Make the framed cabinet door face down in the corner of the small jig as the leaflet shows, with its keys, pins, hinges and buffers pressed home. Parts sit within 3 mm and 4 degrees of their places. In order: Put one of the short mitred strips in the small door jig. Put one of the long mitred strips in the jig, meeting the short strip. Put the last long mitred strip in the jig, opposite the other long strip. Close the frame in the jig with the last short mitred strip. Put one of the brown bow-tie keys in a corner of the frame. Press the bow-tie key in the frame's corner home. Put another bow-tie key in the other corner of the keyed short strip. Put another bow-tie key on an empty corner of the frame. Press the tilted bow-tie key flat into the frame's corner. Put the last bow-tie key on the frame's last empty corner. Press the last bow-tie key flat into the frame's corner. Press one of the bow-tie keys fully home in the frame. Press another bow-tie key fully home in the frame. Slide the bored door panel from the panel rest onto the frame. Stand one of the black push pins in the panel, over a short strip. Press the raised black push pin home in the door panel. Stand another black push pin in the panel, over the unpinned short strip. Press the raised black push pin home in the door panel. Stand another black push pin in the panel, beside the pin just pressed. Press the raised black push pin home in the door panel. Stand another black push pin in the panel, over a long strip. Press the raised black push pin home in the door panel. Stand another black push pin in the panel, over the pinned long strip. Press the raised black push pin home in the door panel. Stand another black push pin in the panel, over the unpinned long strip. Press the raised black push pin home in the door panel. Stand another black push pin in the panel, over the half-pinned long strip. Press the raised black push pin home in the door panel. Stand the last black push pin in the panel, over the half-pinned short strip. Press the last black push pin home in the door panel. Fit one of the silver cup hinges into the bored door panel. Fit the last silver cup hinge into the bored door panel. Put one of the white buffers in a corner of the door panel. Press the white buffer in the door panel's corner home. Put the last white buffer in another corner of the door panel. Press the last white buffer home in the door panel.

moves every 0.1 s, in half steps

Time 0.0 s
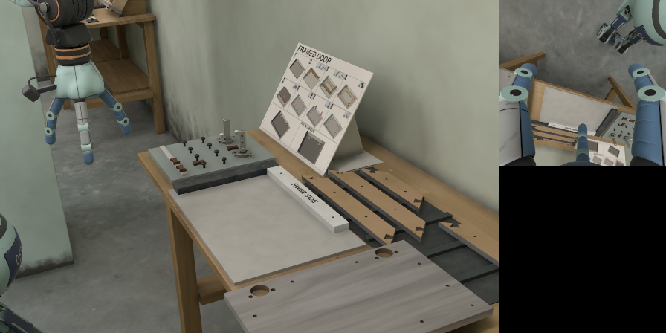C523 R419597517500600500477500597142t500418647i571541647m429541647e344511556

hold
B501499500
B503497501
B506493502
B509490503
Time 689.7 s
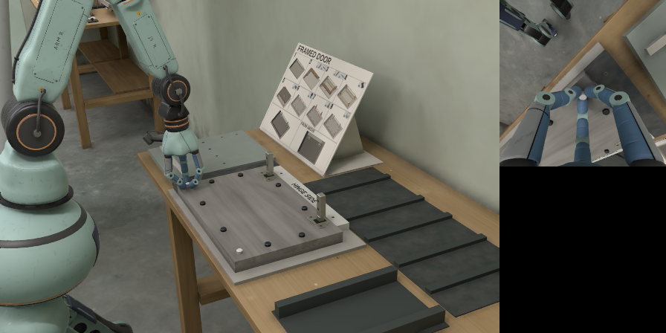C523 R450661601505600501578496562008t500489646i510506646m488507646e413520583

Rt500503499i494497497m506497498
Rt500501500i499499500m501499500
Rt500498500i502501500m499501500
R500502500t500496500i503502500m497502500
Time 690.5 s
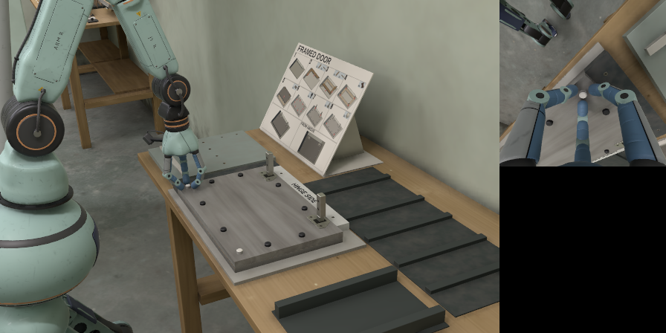C523 R450661601505600501578496562023t500482646i517510646m483510646e413520583

R500500500t500494501i501500500
R500498500i499500500
R500496500
R500492500500500502500t500502500
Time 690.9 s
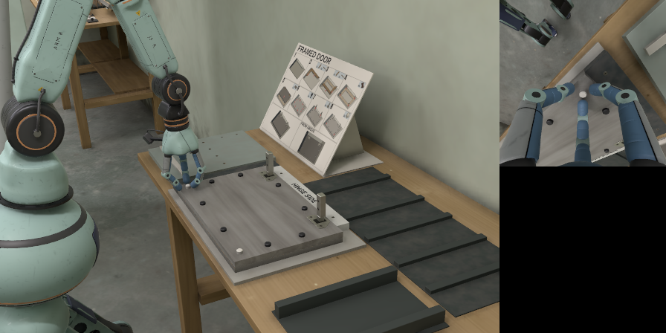C523 R450661601505600501578496562025t500477647i517510646m484510646e413520583

R502490500499500504500t500503500
R502490500499500504500t500503500
R500492500499500504500t500502500
R500492500
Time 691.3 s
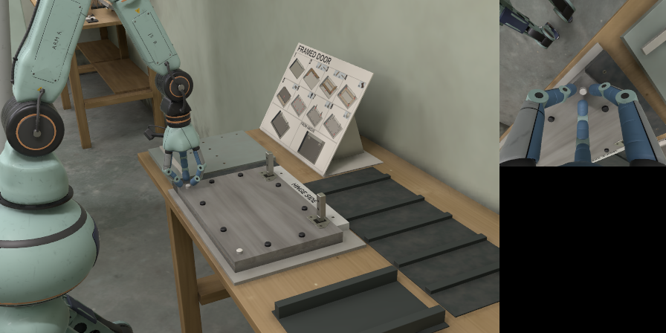C523 R450659601502600500578499562023t500481647i517510646m484510646e412519582

R502492501499500502500
hold
R502498500
hold
hold
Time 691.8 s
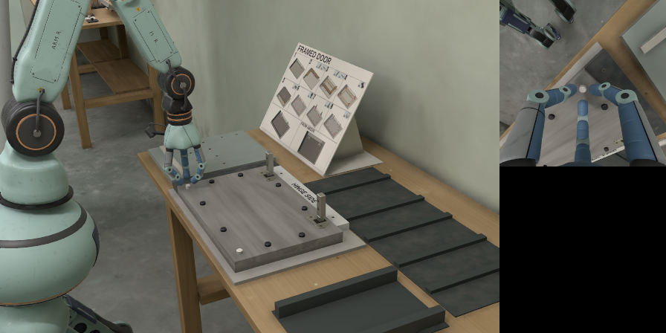C523 R450658601501600500578500562023t500481647i517510646m484510646e412519582

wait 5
Rt500502500i499499500m501499500
Rt500505500i497498500m504498500
hold
Rt500505500i497498500m504498500
Rt500505500i496498500m504498500
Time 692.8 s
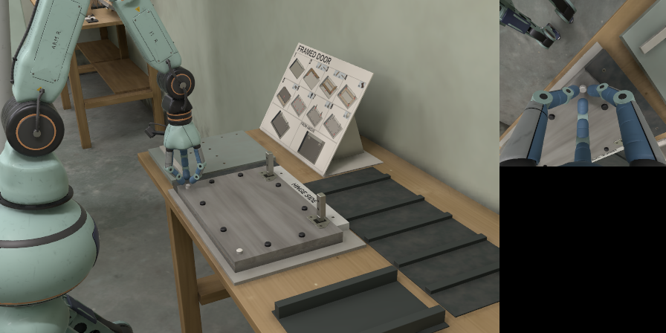C523 R450658601501600500578500562014t500486647i514508646m487508646e412519582

Rt500505500i497498500m504498500
Rt500505500i496498500m504497500
Rt500505500i496498500m504497500
Rt500505500i496498500m504497500
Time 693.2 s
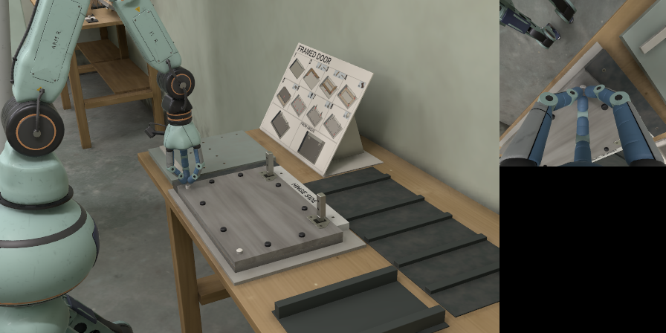C523 R450658601501600500578500562004t500492647i510506646m491505647e412519582

Ri496497500m505497500
Ri496497500
R502500500i495497500
Rt500506497i495497497m506496496
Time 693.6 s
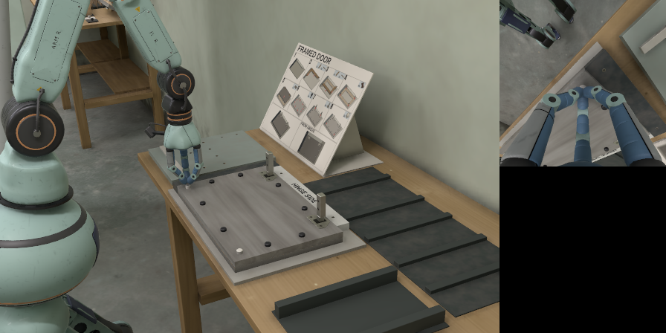C523 R450658601501600500578500562000t500493648i507504648m493504648e412519582

Rt500509496i492495495m510494494
Rt500510495i491494493m512493493
Rt500510494i490494493m512493492
Rt500510495
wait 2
Rm512492493
R500502500
R500504500
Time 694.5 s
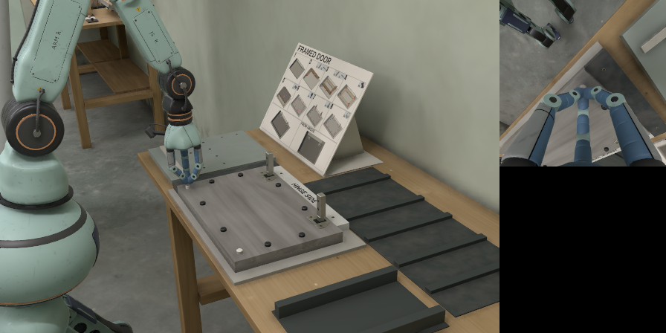C523 R450658601501600500578500562000t500495647i506505647m494504648e412519582

R500506500
R500508498
R500508498
R500508500
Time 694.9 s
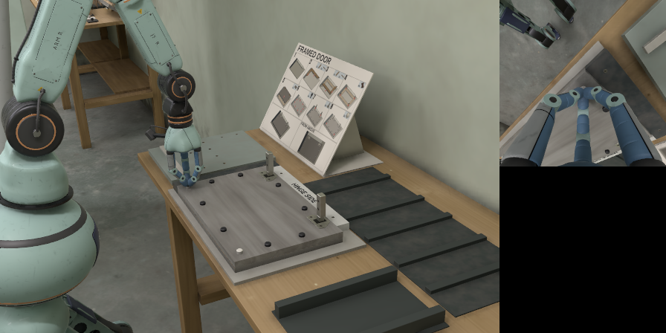C523 R450659601501600500578500562000t500495647i506505647m494504648e413520583

R500508502
R498508500t500508496i493495496m509494494
R500500500
hold
Rt500507496
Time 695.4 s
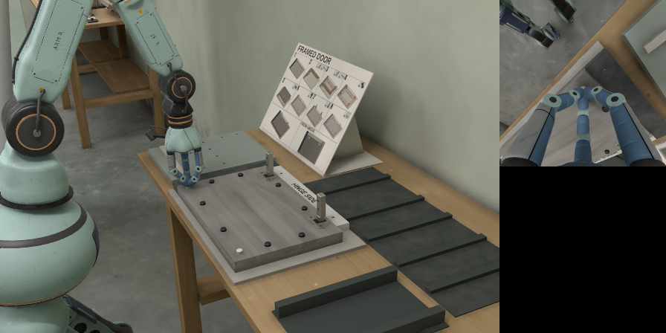C523 R451659601501600500578500562000t500495647i507505647m494505647e413520583

Rt500508497
Rt500507496i492495495m510493494
Rt500508497i492495496m509494495
Rt500507496
R498506500t500505497i495496497m507495496
R498510500
R500512500t500506497i494495496
R500514500t500507497i493495496m509494495
Rt500508497i492494496m510493495
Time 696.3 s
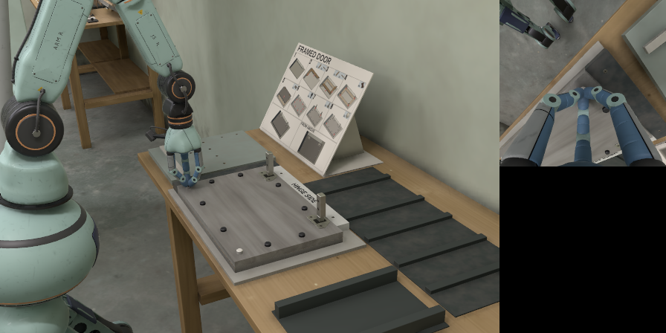C523 R450660601501600500578499562000t500495647i507505647m494505647e414520583

R498516500t500509496i491494495m511493494
Ri490493494m512492493
Rt500509495
R500516502i489492493
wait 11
R500500502
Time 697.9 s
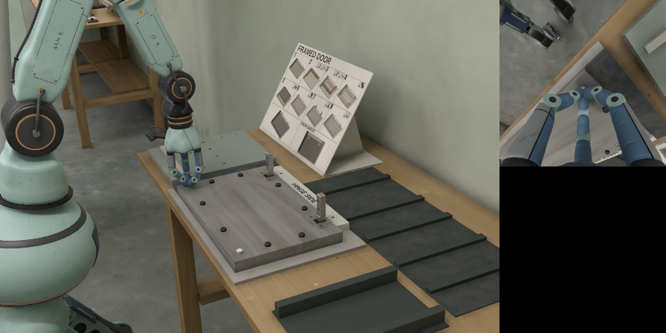C523 R450660601501600500578499562000t500495647i507505647m494505648e414520583

hold
R500496500i490493494
R500488498t500508497i493495496m509493495
R500490500t500507496i492494495m510493494
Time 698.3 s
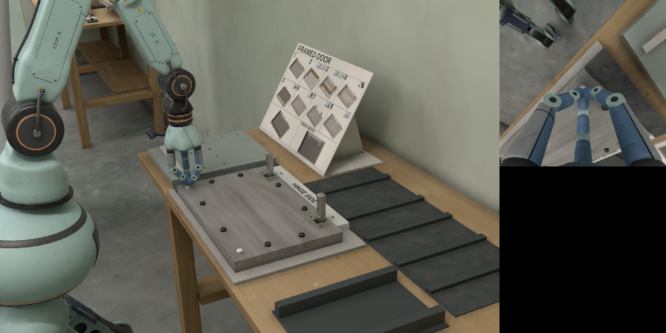C523 R450658601501600500578500562000t500495647i507505647m494505648e412520582

Rt500508495i491494494m511492493
Rt500509495i490493494m512492493
R500500500m512492492
R500498500t500508496i491494494m511493493
R500484500t500490504i507503503m494502502
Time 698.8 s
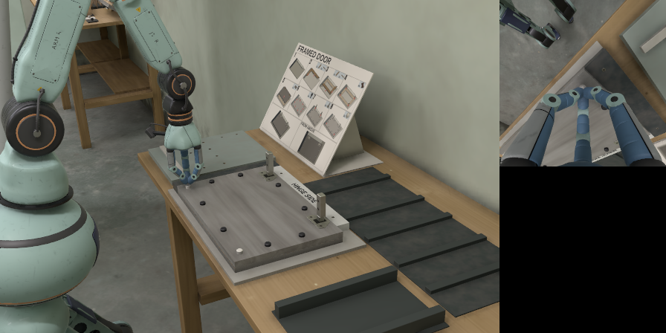C523 R451658601501600500578500562000t500494647i507504647m494504648e412519582

R500466500t500457507i539522507m460522506
R498444500t500436503i555532503m438535500
R498430499500498502500t500440496i555532496m446531497
R505426495500488502500t500463492m466519492
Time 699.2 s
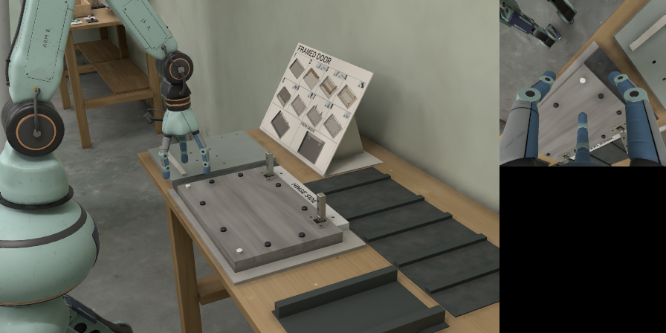C523 R450648601501600500578499563095t500444654i547527654m451528654e402515577

R514430490498478500500t500483494
R520430481498474500500
R524430471500474500500m498502499
R529430466500474500500
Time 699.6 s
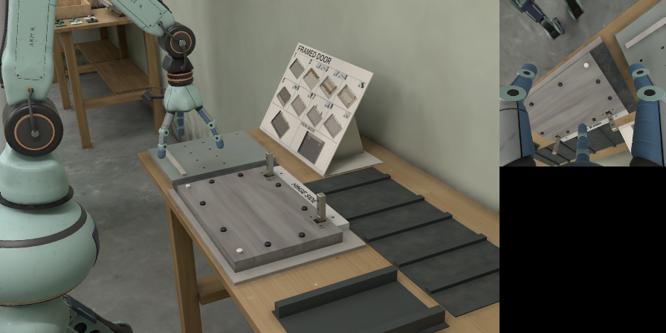C523 R454630597501600500565499576142t500418646i571541647m429540647e392512572

R530434464498474500500
R532438463498474500500
R532438463500474500500
R532442463500476500500
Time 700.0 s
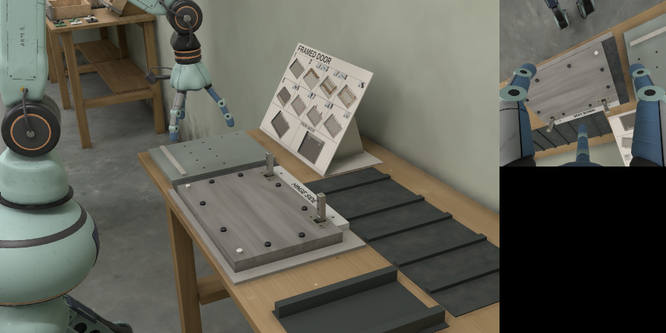C523 R461616589501600501549499587142t500418646i571541647m429541647e387511570

R531446461498476500500
R533446459498476500500
R534446456498476500500
R539448451498476500500
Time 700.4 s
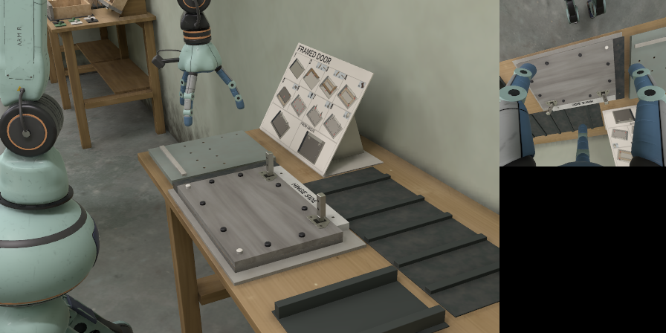C523 R468604580500600500532500595142t500418646i571541647m429541647e387511571

R539450451500476500500
R536458456500480498500
R530466462498482499500
R521474470498486500500
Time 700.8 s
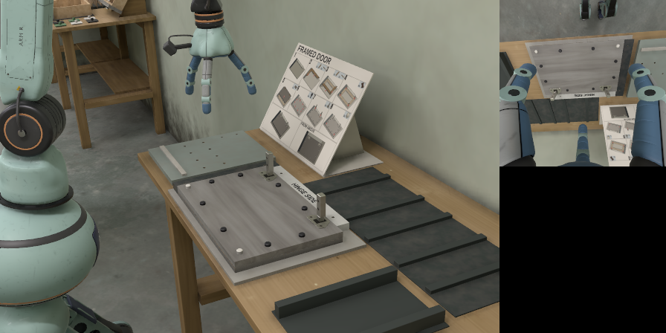C523 R476594570501600500516500599142t500418646i571541647m429541647e391512571

R515482478500490500500
R508492490
R501498498
hold
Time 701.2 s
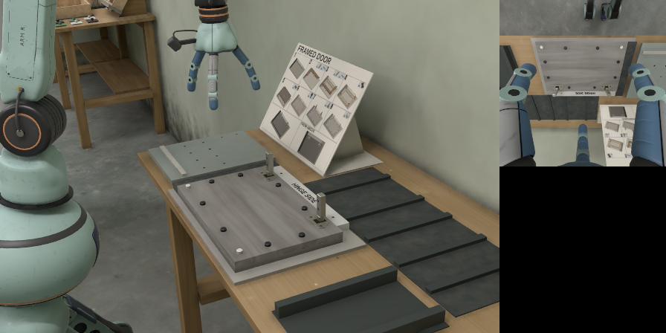C523 R478592567500600501511499599142t500418646i571541647m429541647e392512571

hold
hold
hold
hold
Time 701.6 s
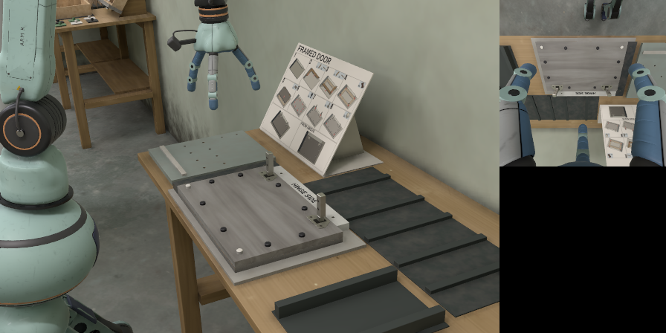C523 R478592567501600500512500599142t500418646i571541647m429541647e392512570

hold
hold
hold
hold
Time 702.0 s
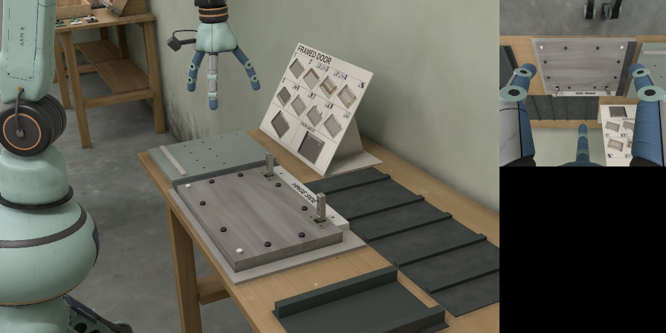C523 R478592567501600500512500599142t500418646i571541647m429541647e392512571

done
